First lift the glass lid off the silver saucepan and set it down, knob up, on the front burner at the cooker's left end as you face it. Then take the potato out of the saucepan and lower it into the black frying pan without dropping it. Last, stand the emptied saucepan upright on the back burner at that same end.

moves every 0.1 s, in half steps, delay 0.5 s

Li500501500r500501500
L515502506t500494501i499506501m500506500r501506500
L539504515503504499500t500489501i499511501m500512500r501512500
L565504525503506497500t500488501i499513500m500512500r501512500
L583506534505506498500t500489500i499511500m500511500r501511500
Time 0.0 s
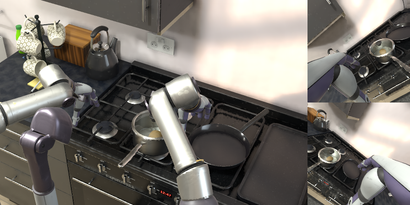C539 R535721493500600501544500590105t516488636i528615637m505616638r482616634 L445750540500600500457500410105t517512636i528385637m506384638r482384634

L597508539505508498500t500495500i500501500m500501500r500505500
L598508540506508496500t500482500i499508501m500505500r500504500
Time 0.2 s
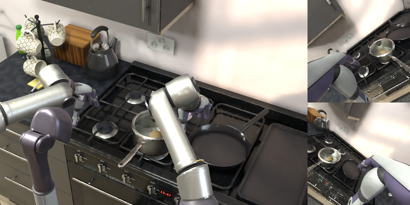C539 R535721493500600501544499590105t516488636i528615637m505616638r482616634 L446750541500600500457500410105t517511636i528387638m506386638r483386634

L598508540506508496500t500499500i500500499m500501500
L598508540506508496500t500491500i500507500m500505500
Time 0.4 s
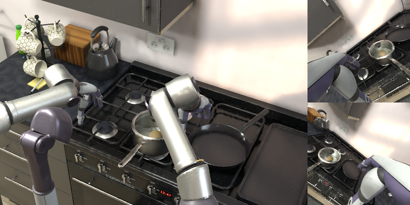C539 R535721493500600501544499590105t516488636i528615637m505616638r482616634 L451751543501600501455501411094t517504637i528394638m505393638r483393634

L599508538506506496500t500507500i500498500m500501500
L599510538506506496500i500499500
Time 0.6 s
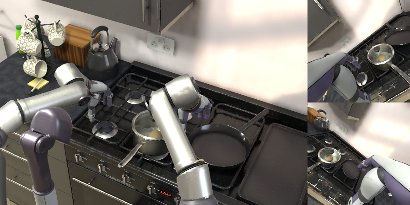C539 R535721493500600501544499590105t516488636i528615637m505616638r482616634 L463752548502600503452503412080t517497637i527400638m505399638r484400634

L597518539506508496500
L592526539506508496500
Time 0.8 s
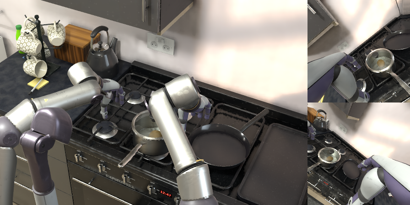C539 R535721493500600501544499590105t516488636i528615637m505616638r482616634 L471752551503600504450505413072t517490637i527403639m506400638r484401634

L576532531506506496500
L550534519505506498500
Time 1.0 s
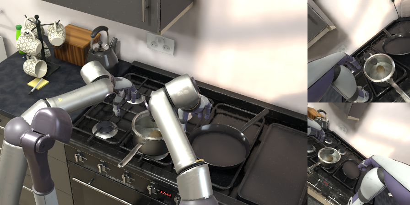C539 R535721493500600501544499590105t516488636i528615637m506616638r482616634 L485753556504600507448508415069t517489637i527405638m506402638r484401634

L525522512
L512512507
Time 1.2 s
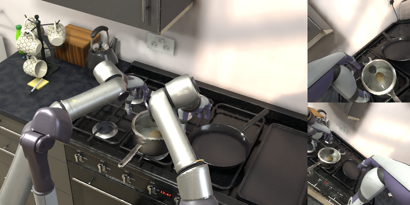C539 R535721493500600501544499590105t516488636i528615637m506616638r482616634 L495755561506600508445510417076t517494637i527402638m505402638r484401634

L503504503501500498500
hold
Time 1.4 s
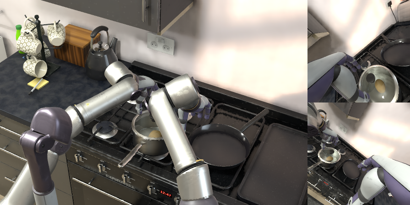C539 R535721493500600501544499590105t516488636i528615637m505616638r482616634 L503758564507599509444511418076t517495637i527402638m505402638r484401634

hold
hold
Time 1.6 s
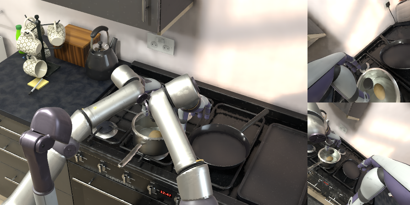C539 R535721493500600501544499590105t516488636i528615637m506616638r482616634 L507761565507599511442513420076t517495637i527402638m505402638r484401634

L500514500t500499500i500503500m500503500r500503500
L502530501t500494500i499509500m500509500r501509500
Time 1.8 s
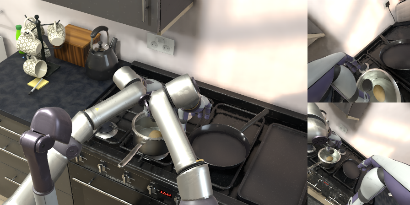C539 R535721493500600501544499590105t516488636i528615637m505616638r482616634 L508762566508599511442513420077t517495637i527402638m505402638r484401634

L501542503t500491500i499512500m500512500r501512500
L499544502t500491500i499512500m500512500r501512500
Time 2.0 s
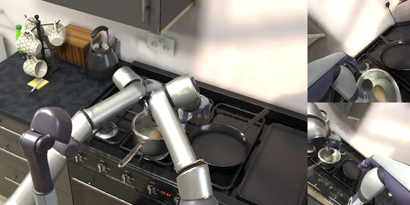C539 R535721493500600501544500590105t516488636i528615637m505616638r482616634 L508762566508599511442514420077t517495637i527402638m505402638r484401634

L499540502t500491500i499512500m500512500r501512500
L500530500t500491500i499512500m500512500r501512500
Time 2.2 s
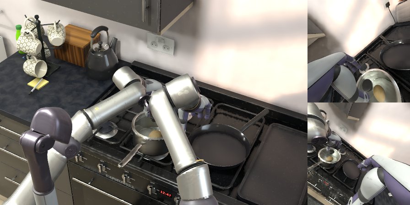C539 R535721493500600501544500590105t516488636i528615637m505616638r482616634 L508763566508599511442514420076t517495637i527403638m506402638r484402634

L500518500t500491500i499513500m500512500r501512500
L500506500t500489500i499506500m500507500r500505500
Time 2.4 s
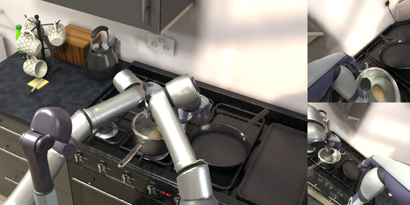C539 R535721493500600501544500590105t516488636i528615637m505616638r482616634 L508768566508599511442514420064t517490637i526410638m506410638r485409634

Lt500488500i500503500m500506500r500506500
Lt500494498i500505498m500502499r501506500
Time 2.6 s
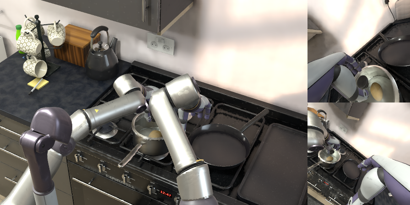C539 R535721493500600501544500590105t516488636i528615637m506616638r482616634 L508771566508599511442514420054t517486637i525416638m505415638r485415634

Lt501482495i499514496m500506497
Lt502472491i498519494m500509496
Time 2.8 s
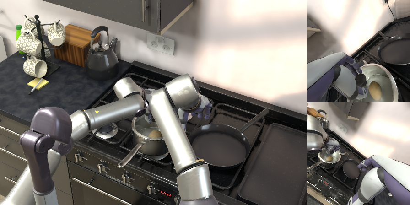C539 R535721493500600501544500590105t516488636i528615637m505616638r482616634 L508774566508599511442514420038t517479637i525425638m506425638r486425634

Lt503472491
Lt503470491i498520494m500511497r500503500
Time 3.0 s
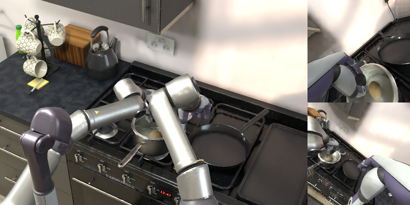C539 R535721493500600501544500590105t516488636i528615637m506616638r482616634 L508774566508599511442514420032t517476638i524427639m505427638r486427634

hold
Lm500511496
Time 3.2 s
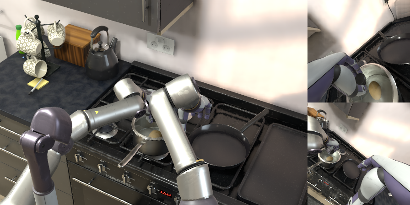C539 R535721493500600501544500590105t516488636i528615637m505616638r482616634 L508775566508599511442514420031t516475637i524428638m505428638r487432634

L500498500t503471491m500510496
Lt503473492i499518494m500509496
L500498500t503475492i499517494
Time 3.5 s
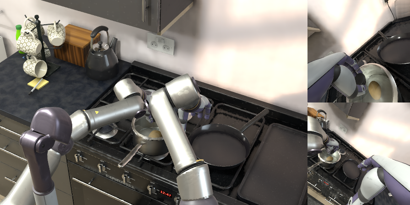C539 R535721493500600501544500590105t516488636i528615637m505616638r482616634 L508775566508599511442514420029t516474637i524428638m505428638r487433634

Lt503476493
Lt502477494i499516495m500508497
Lt502476494
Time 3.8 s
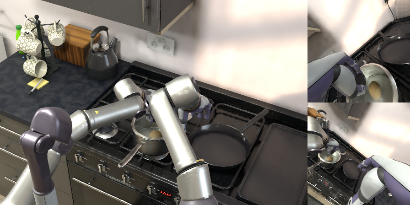C539 R535721493500600501544500590105t516488636i528615637m506616638r482616634 L508775566508599511442514420029t516474637i524429638m506429638r487436634

L500488500
L500468500
L492446503
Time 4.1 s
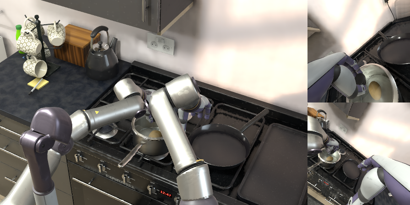C539 R535721493500600501544500590105t516488636i528615637m505616638r482616634 L508775566508599511442514420029t517475637i524429638m505429638r487436634

L481426510t503474493i499517495m500509497
L457434522t503471492i499518494m500509496
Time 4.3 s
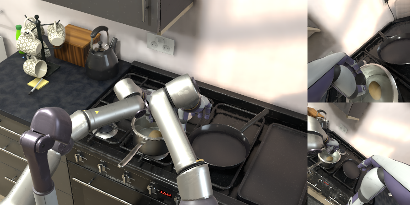C539 R535721493500600501544500590105t516488636i528615637m505616638r482616634 L508775566508599511442514420029t517475637i524429638m505429638r487436634

L431468536t503472492
L411492548
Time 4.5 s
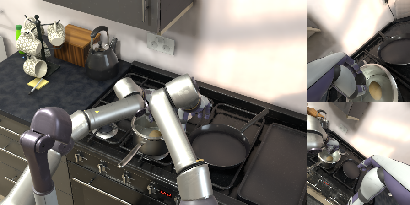C539 R535721493500600501544500590105t516488636i528615637m505616638r482616634 L508773566508599511442514420029t517475637i524429638m505429638r487436634

L407502548t502473492
L407504548
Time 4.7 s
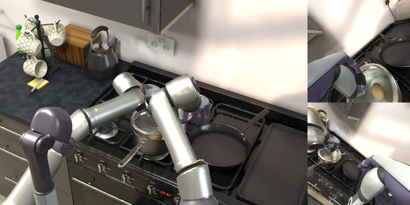C539 R535721493500600501544499590105t516488636i528615637m506616638r482616634 L506764568508599511442514420029t517475637i524429638m505429638r487436634

L407504548
L406506550
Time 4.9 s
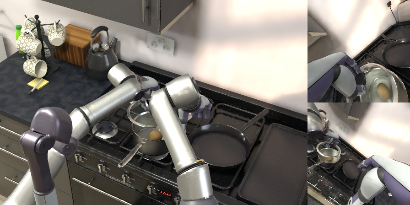C539 R535721493500600501544499590105t516488636i528615637m505616638r482616634 L502761570508599511442514420029t517475637i524429639m506429638r487436634

L406506550
L414518546
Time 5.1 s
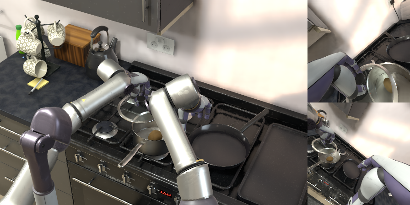C539 R535721493500600501544500590105t516488636i528615637m505616638r482616634 L492761575508599511442514420029t517475637i524429639m505429638r487436634

L420538542
L440564533
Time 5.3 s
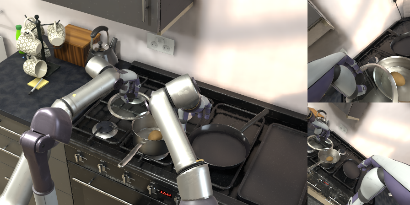C539 R535721493500600501544500590105t516488636i528615637m505616638r482616634 L479761582508599511442514420029t517475637i524429638m506429638r487436634

L465584519
L485596507
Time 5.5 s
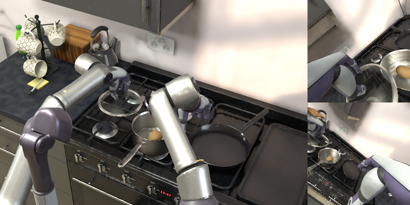C539 R535721493500600501544500590105t516488636i528615637m505616638r482616634 L471762586508599511442514420029t516475637i524429638m506429638r487436634

L493596502
L498582499
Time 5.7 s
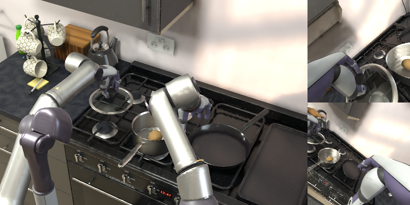C539 R535721493500600501544499590105t516488636i528615637m506616638r482616634 L462765591508599511442514420029t516475637i524429638m506429638r487436634

L501558498
L500534500
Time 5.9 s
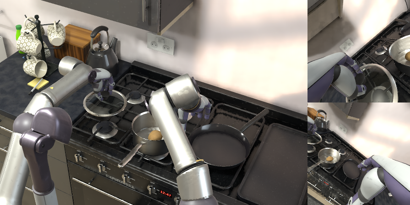C539 R535721493500600501544500590105t516488636i528615637m505616638r482616634 L456773594508599511442514420029t516475637i524429638m505429638r487436634

L500522500
L500512500
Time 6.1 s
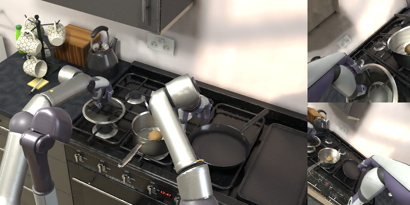C539 R535721493500600501544500590105t516488636i528615637m506616638r482616634 L455783595508599511442514420029t516475637i524429638m506429638r487436634

hold
L500500500
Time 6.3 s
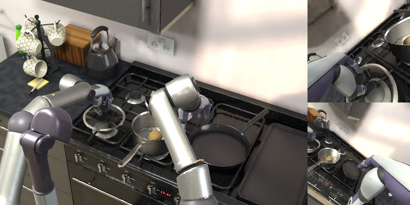C539 R535721493500600501544500590105t516488636i528615637m505616638r482616634 L455793594508599511442514420029t516475637i524429638m505429638r487436634

hold
hold
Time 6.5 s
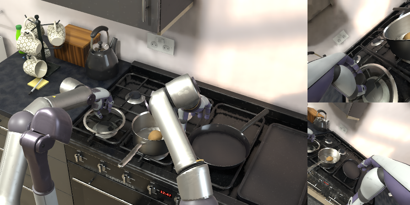C539 R535721493500600501544500590105t516488636i528615637m505616638r482616634 L455795595508599511442514420029t516475637i524429638m506429638r487436634

R494512517501492498500t500505501i499495501m500494500r500495500 L500502500t502486497i499509497m500505498
R487524536501482498500t500511501i499489501m500489500r501489500 Lt500501500i500501500m500501500
